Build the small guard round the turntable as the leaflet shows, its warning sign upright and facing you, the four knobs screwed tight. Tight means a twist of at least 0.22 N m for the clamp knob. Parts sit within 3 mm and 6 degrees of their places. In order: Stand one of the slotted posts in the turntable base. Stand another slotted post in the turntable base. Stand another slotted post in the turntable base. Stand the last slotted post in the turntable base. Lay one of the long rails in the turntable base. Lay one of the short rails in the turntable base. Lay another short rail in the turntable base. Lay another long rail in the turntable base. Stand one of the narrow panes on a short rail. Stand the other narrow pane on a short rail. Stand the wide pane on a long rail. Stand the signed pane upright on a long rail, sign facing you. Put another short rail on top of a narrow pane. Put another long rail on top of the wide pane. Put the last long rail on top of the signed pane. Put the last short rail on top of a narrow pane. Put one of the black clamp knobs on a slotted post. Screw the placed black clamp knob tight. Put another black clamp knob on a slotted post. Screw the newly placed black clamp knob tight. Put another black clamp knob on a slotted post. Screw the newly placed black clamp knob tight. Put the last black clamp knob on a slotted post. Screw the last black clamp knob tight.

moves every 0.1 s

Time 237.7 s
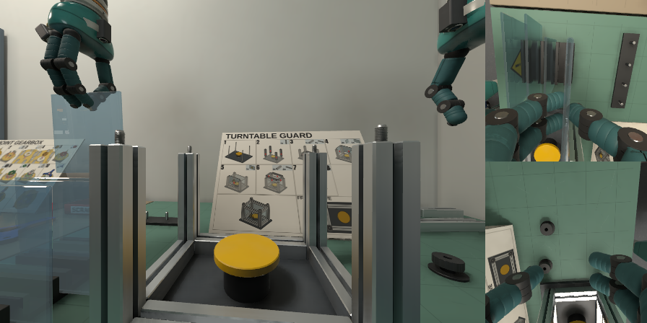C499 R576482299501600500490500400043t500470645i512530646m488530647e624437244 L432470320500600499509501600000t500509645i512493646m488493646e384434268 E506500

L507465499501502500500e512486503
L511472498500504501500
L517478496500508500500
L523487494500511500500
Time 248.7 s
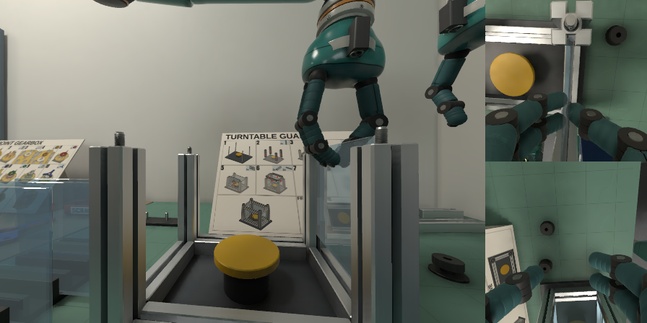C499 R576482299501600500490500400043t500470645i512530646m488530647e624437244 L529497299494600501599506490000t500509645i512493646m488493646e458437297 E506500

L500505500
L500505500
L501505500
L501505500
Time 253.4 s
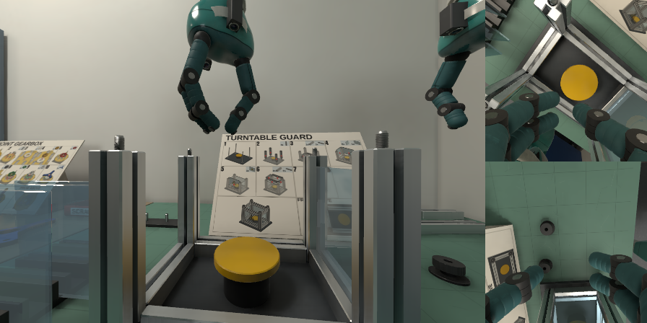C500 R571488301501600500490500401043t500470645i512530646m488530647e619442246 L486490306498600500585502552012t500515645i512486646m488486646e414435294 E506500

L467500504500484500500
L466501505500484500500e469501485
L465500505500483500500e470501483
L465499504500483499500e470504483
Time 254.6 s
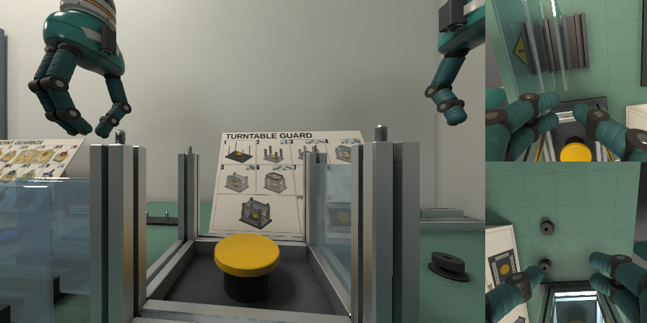C500 R575486299501600500490500400043t500470645i512530646m488530647e623441245 L441490309500600500525500597012t500515645i512486646m488486646e379442268 E506500

L464507504499486500500
L474512503500490501500
L486519502500494501500e493504491
L494522501
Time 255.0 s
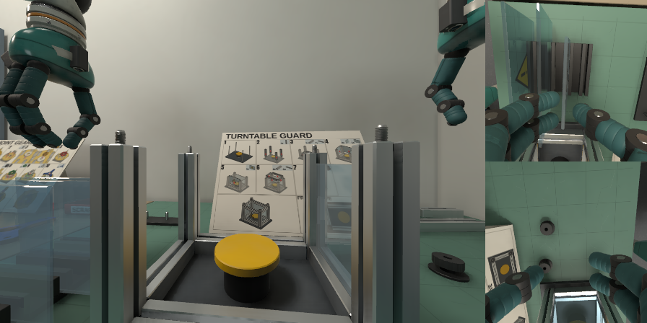C500 R575486299501600500490500400043t500470645i512530646m488530647e623441245 L429495311500600500510500600012t500515645i512486646m488486646e374445261 E506500

L498521500
L500518500
L500514500
L500508500
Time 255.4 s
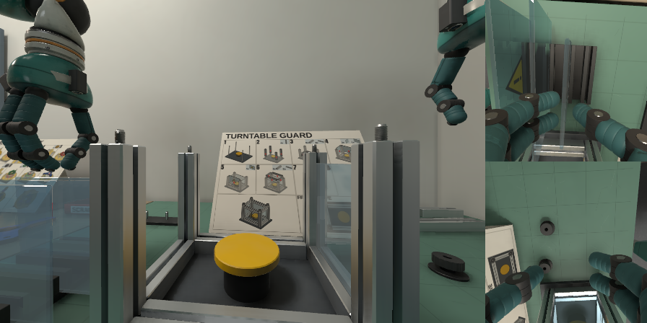C499 R576482299501600500490500400043t500470645i512530646m488530647e625437245 L430499311500600499509501600012t500515645i512486646m488486646e375443261 E506500

hold
hold
hold
L500501499
L500502499
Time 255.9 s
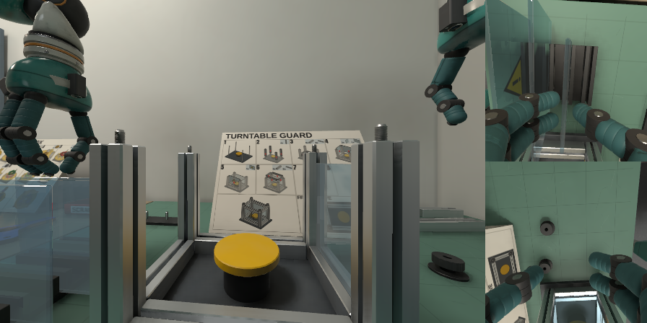C499 R576482299501600500490500400043t500470645i512530646m488530647e624437245 L430500310500600500509500600012t500515645i512486646m488486646e374444261 E506500

L500504499
L500504499
L500504498
L500505498
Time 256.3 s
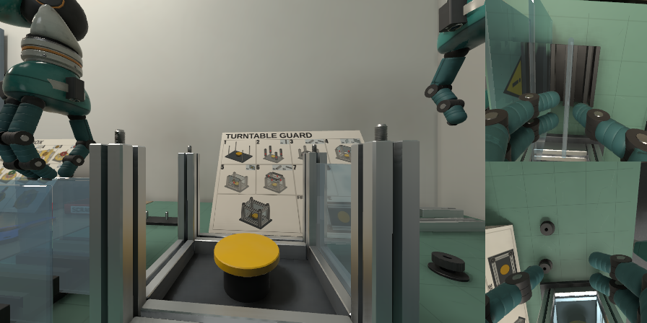C499 R576482299501600500490500400043t500470645i512530646m488530647e624437245 L430502310500600500509500600012t500515645i512486646m488486646e374444261 E506500

L500505499
L499505499
L499505499
L499505500
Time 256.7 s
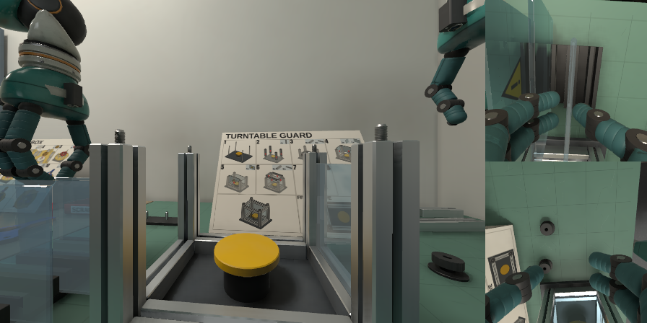C499 R576482299501600500490500400043t500470645i512530646m488530647e624437245 L430504309500600500509500600012t500515645i512486646m488486646e374445260 E506500

L500505501
L500505500
L500505500
L500504500
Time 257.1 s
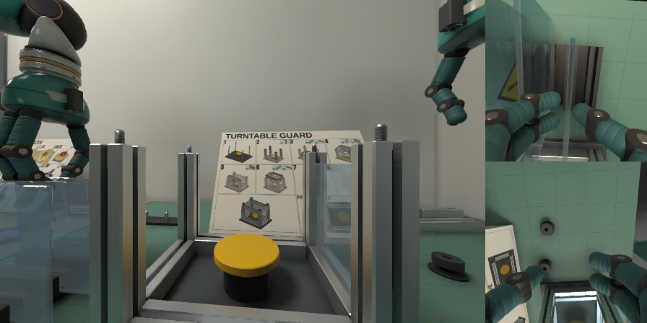C499 R576482299501600500490500400043t500470645i512530646m488530647e624437245 L430506310500600500509500600011t500515645i512487646m488487646e374445260 E506500

L500499500i500499501
L499498499m500498501
Li500498501
hold
Lm500499500
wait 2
L500500501
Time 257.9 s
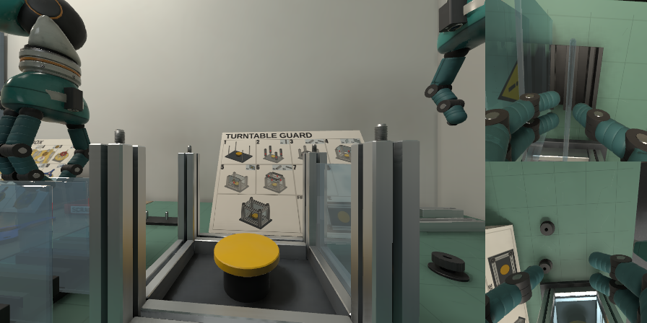C499 R576482299501600500490500400043t500470645i512530646m488530647e624437245 L430506309500600499509501600012t500515645i512486647m488486646e374445260 E506500

L501500502501500499500
L500500502
L500500502
L500501502
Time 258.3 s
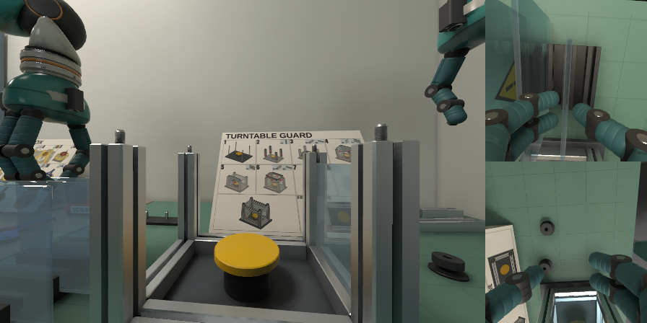C499 R576482299501600500490500400043t500470645i512530646m488530647e624437245 L430506310501600500509500600013t500515645i512485647m488485646e374445260 E506500

L500502502i500500499
L500503501
L501503501
hold
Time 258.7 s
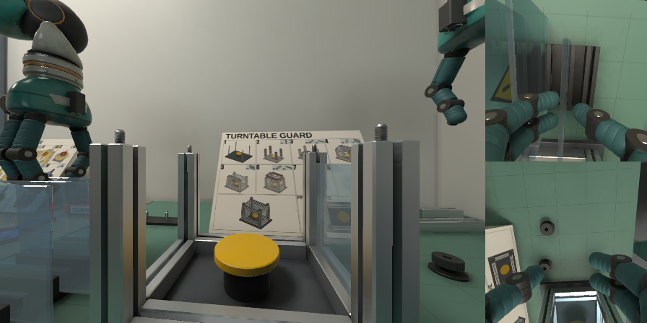C499 R576482299501600500490500400043t500470645i512530646m488530647e625437245 L430507311501600500509500600013t500515645i512485646m488485646e374445261 E506500

hold
Lt500499500m500501500
Lt500496500i500503500m500505500
hold
Lt500496501i500503501m500505500
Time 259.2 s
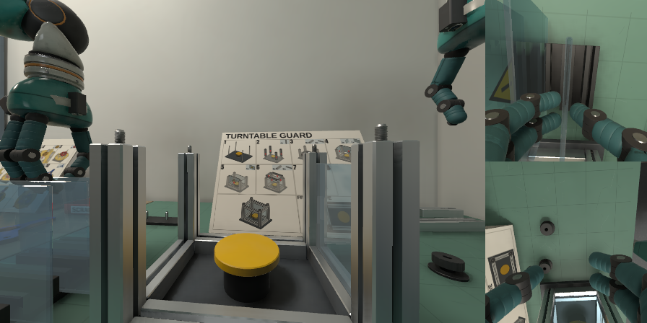C499 R576482299501600500490500400043t500470645i512530646m488530647e625437245 L430507311501600500509500600006t500512645i512487646m488489647e374445261 E506500

Lt500496501i500504501m500505500
Lt500496500i500504500m500505500
Lt500500499i500505500m500501500
Li500506499m500500499
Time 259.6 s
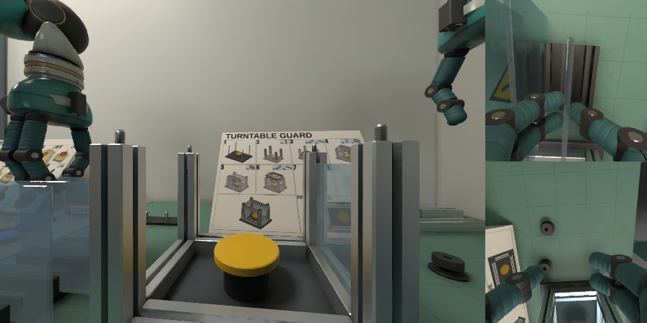C499 R576482299501600500490500400043t500470645i512530646m488530647e624437245 L430507311501600500509500600003t500511646i512491647m488491647e374445261 E506500

Lt500492497i500504498m500506497
Lt500481492i500510495m500514494
Lt500473485i500516491m500520490
L500497500t500474485i500519490m500521490
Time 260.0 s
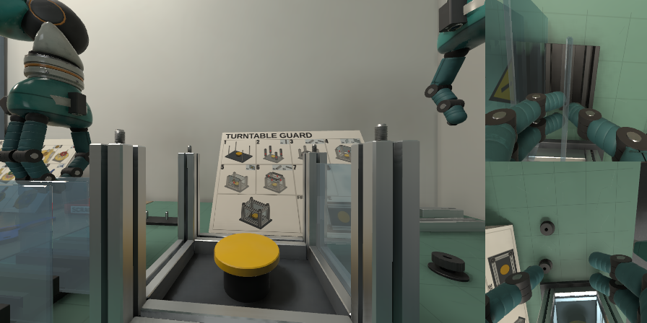C499 R576482299501600500490500400043t500470645i512530646m488530647e625437245 L430507311501600500509500600000t500508645i512492646m488492646e374445261 E506500

L500492500
L500487499
L500483498m500521489
L500480499
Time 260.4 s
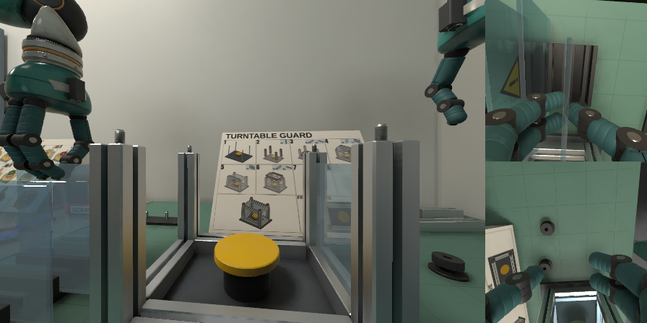C499 R576482299501600500490500400043t500470645i512530646m488530647e625437245 L430501310501600500509500600000t500508645i512492646m488492646e374445260 E506500

L500476500
L501471501
L501467500
L501464500
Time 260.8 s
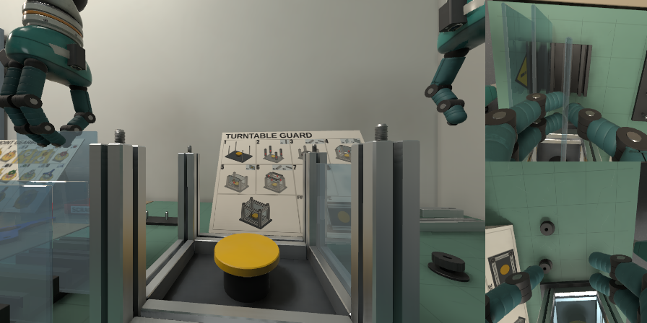C499 R576482299501600500490500400043t500470645i512530646m488530647e624437245 L430488311501600500509499600000t500508645i512492646m488492646e375442261 E506500

L501462501500501501500
L503463501499503501500e509487505
L506465500499506500500
L509466498498510501500
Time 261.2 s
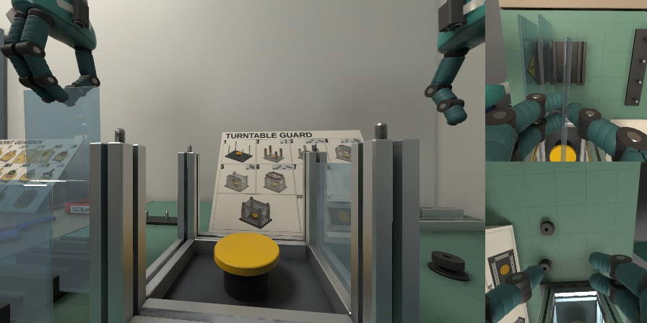C499 R576482299501600500490500400043t500470645i512530646m488530647e624437245 L432471311500600499516500599000t500508645i512492646m488492646e379437263 E506500

L512468497498514501500
L514470497498516501500
L515471497498517501500
L516476496498517501500
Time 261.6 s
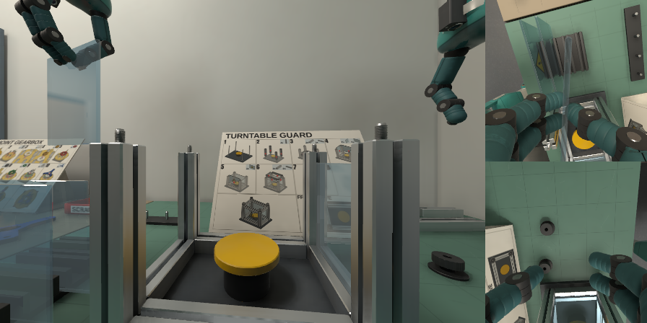C499 R576482299501600500490500400043t500470645i512530646m488530647e624437245 L438458309498600497540504592000t500508645i512492646m488492646e385432268 E506500

L516482496498517501500
L516489497499517501500e513490507
L517495498500517500500
L518498498500517500500
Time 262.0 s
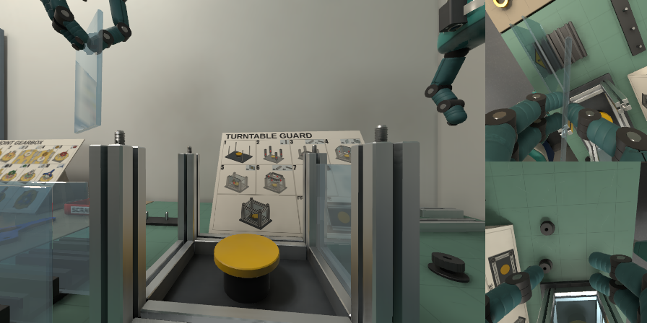C499 R576482299501600500490500400043t500470645i512530646m488530647e624437244 L445455308496600496562505578000t500508645i512492646m488492646e391428271 E506500

L517500498500516500500
L517500498500516500500
L517500498500517500500
L517500498500517500500
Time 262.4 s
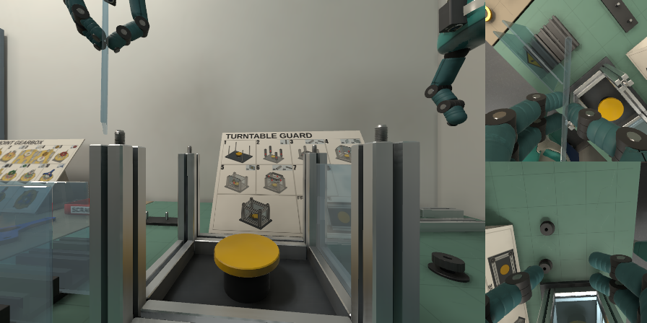C499 R576482299501600500490500400043t500470645i512530646m488530647e624437245 L453455307495600497580506560000t500508645i512492646m488492646e396427275 E506500

L517500499500517500500
L518500499500517500500
L517500498500516500500e511496505
L517500497500516500500e511493502
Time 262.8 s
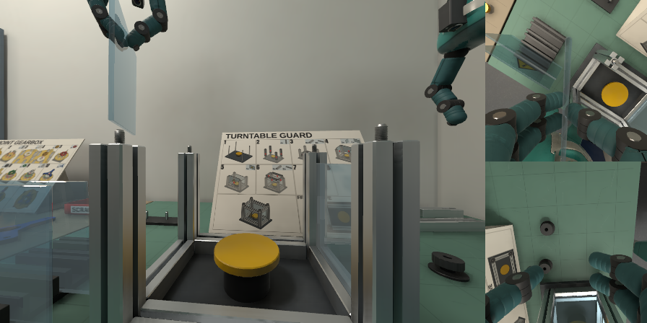C499 R576482299501600500490500400043t500470645i512530646m488530647e624437245 L460455306494600498592506538000t500508645i512492646m488492646e401426278 E506500

L517500498500517500500t500476486m500522488e511492501
L517500498500517499500e511493502
L516500497500517499500e511496504
L516499497500516500500e511498506
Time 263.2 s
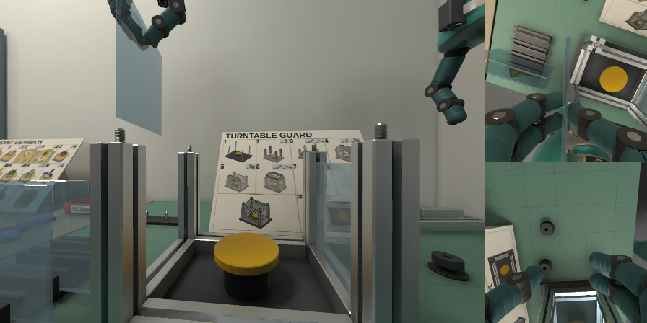C499 R576482299501600500490500400043t500470645i512530646m488530647e624437245 L468455305494600500599506513000t500508645i512492646m488492646e406423280 E506500

L516499498500516500500e512498507
L515500499500515500500e511499506
L512502499500512500500e509500505
L508505499500508500500
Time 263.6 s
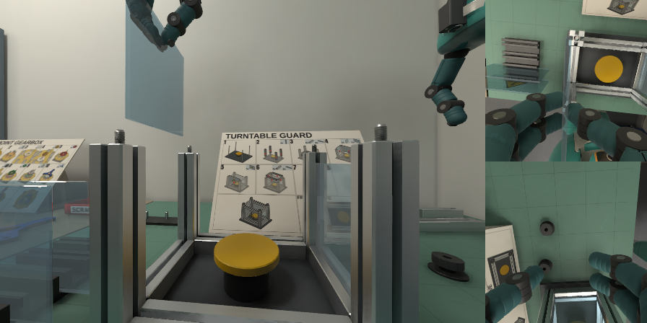C499 R576482299501600500490500400043t500470645i512530646m488530647e624437245 L474455305494600501600506493000t500508645i512492646m488492646e410423282 E506500

L505509498500505500500
L502511499
L501510500
L500507500
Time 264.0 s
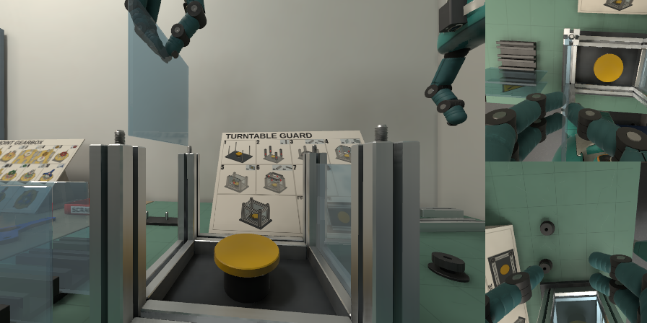C499 R576482299501600500490500400043t500470645i512530646m488530647e624437245 L475460304494600501599506490000t500508645i512492646m488492646e410424283 E506500

hold
L500500500
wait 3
L500500500499501499500
L499501500
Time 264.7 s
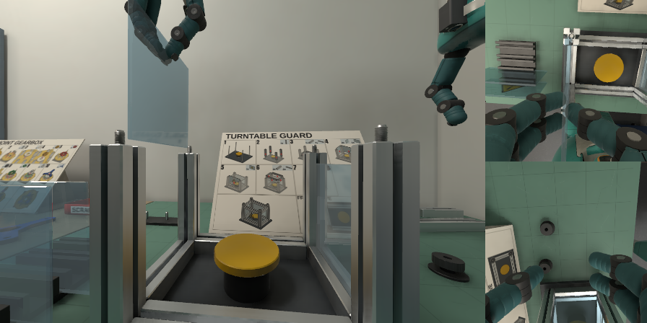C499 R576482299501600500490500400043t500470645i512530646m488530647e624437244 L475460304495600500599505489000t500508645i512492646m488492646e410425284 E506500

L499501501499500499500
L500502500499500499500
L500503500
L500504500
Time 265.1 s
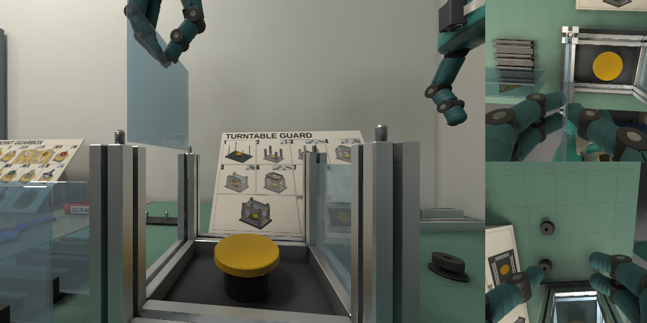C499 R576482299501600500490500400043t500470645i512530646m488530647e625437244 L475461304496600499599504489000t500508645i512492646m488492646e409426284 E506500

L500505500
L500506500
L500505500
L499505500
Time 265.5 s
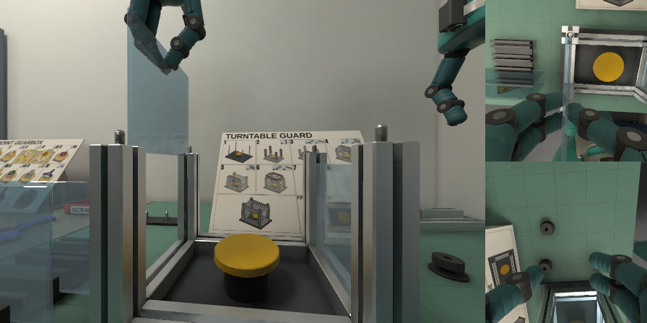C499 R576482299501600500490500400043t500470645i512530646m488530647e625437245 L475464304496600499599504489000t500508645i512492646m488492646e409427284 E506500

L499505500
L500505500
L501506500t500477487i500519490
L500506500
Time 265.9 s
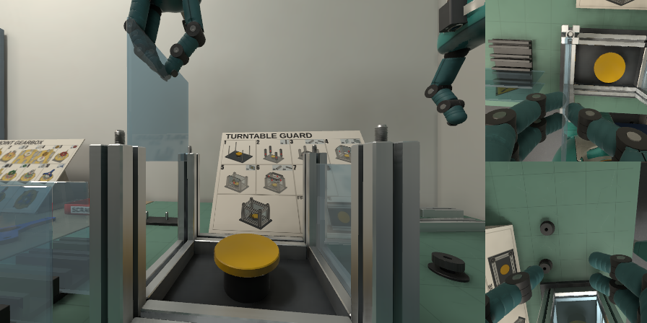C499 R576482299501600500490500400043t500470645i512530646m488530647e624437244 L475466304496600499599504489000t500508645i512492646m488492646e408428285 E506500

L500505500
L500505500
L500505500
L499505500
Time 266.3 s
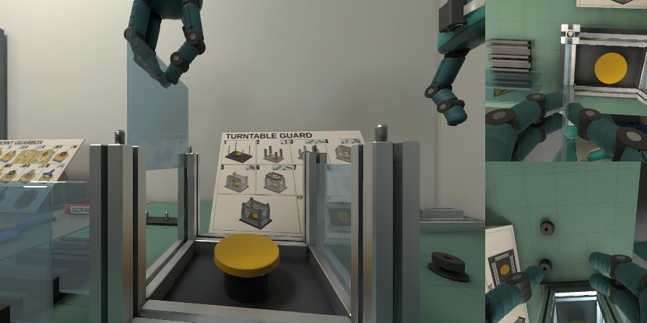C499 R576482299501600500490500400043t500470645i512530646m488530647e624437245 L474469304496600499599504489000t500508645i512492646m488492646e407429285 E506500

L500505499
L500505499
L500505500
L500505500
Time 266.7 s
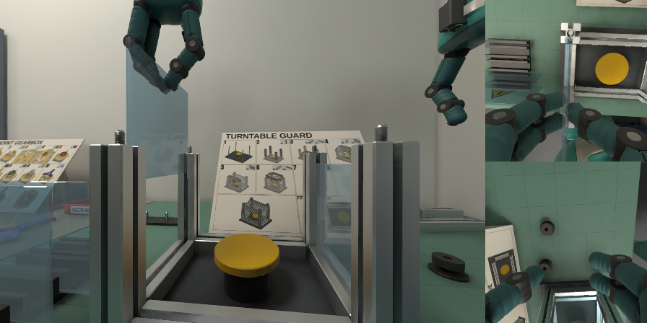C499 R576482299501600500490500400043t500470645i512530646m488530647e624437245 L474471304496600499599504489000t500508645i512492646m488492646e407429285 E506500

L500506500
L500505500
L500505500e499499499
L500505500e499499498
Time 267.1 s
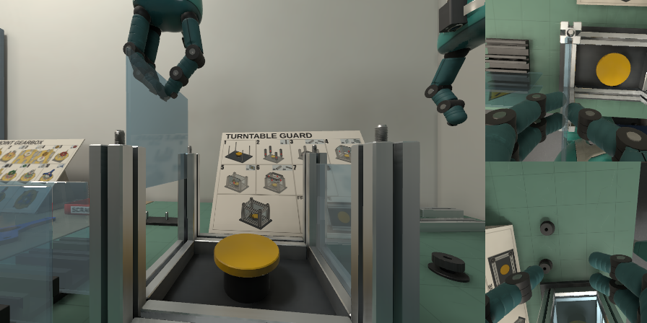C499 R576482299501600500490500400043t500470645i512530646m488530647e624437244 L474474304496600499599504489000t500508645i512492646m488492646e406430285 E506500

L500505500
L500506500
L501504500
L500505500
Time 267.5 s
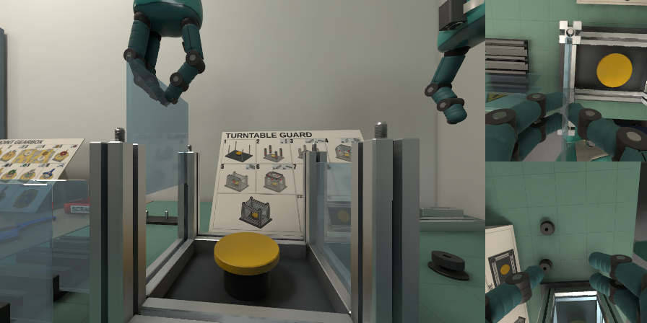C499 R576481299501600500490500400043t500470645i512530646m488530647e625437245 L474476304496600499599504489000t500508645i512492646m488492646e406430285 E506500

L500505500
L500505500
L500505500
L500505500
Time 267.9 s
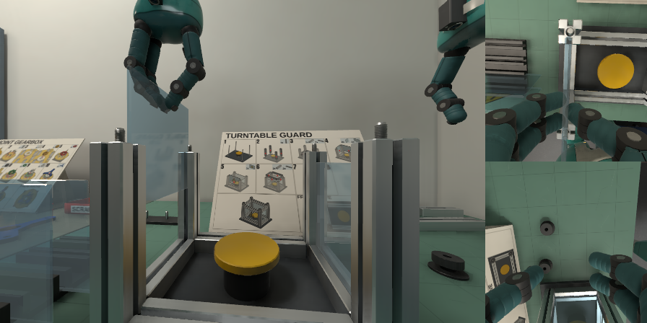C499 R576482299501600500490500400043t500470645i512530646m488530647e625437245 L474478304496600499599504489000t500508645i512492646m488492646e406431286 E506500

L500505500
L499505500
L499505500m500523488
L500505500
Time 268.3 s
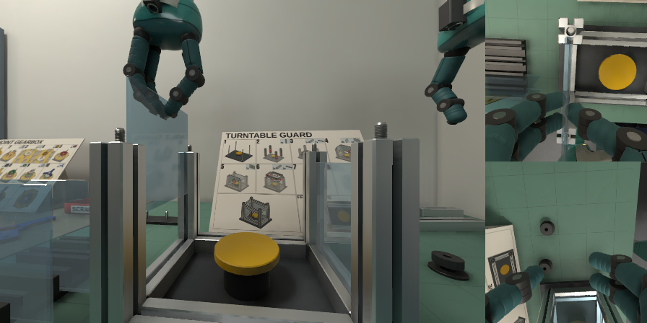C499 R576482299501600500490500400043t500470645i512530646m488530647e625437245 L474480304496600499599504489000t500508645i512492646m488492646e405432286 E506500

L500505500
L500506499
L500506499
L500505500
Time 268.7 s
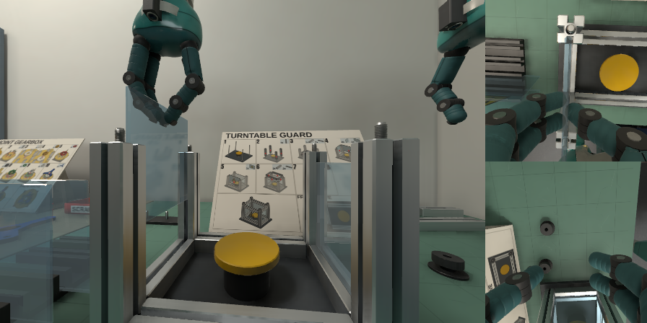C499 R576482299501600500490500400043t500470645i512530646m488530647e625437245 L474483304496600499599504489000t500508645i512492646m488493646e405433287 E506500

L500505500
L500506500
L500506500
L500505500
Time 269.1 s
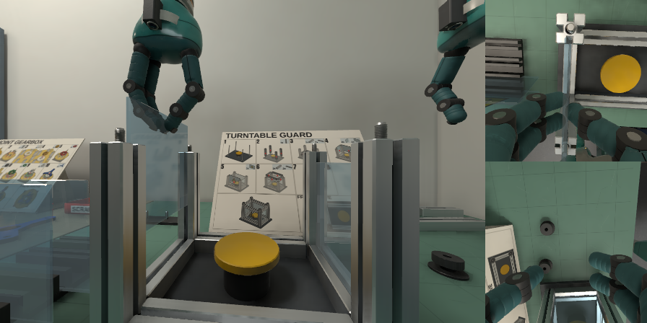C499 R576482299501600500490500400043t500470645i512530646m488530647e625437245 L474486304496600499599504489000t500508645i512492646m488493646e405434287 E506500

L500505500
L500505500
L500505500
L501505500
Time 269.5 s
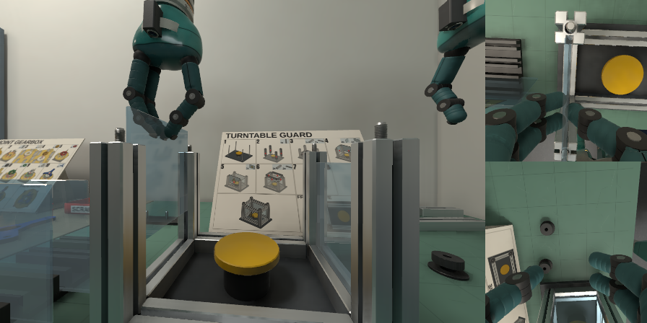C499 R576482299501600500490500400043t500470645i512530646m488530647e625437245 L474488304496600499599504489000t500508645i512492646m488493646e404435288 E506500

L501505500
L500505500
L500506500
L500506500
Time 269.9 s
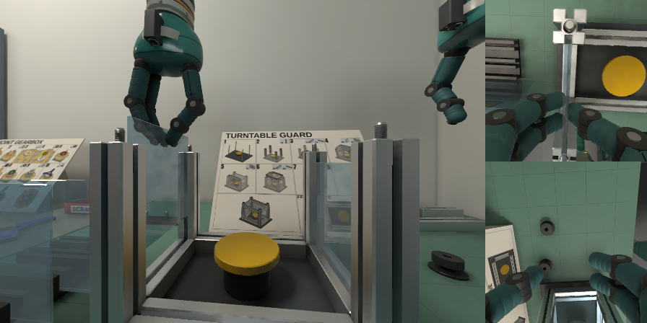C499 R576482299501600500490500400043t500470645i512530646m488530647e625437245 L475490304496600499599504489000t500508645i512492646m488493646e404436288 E506500

L500505500
L500505500
L500506501e500499500
L500506501
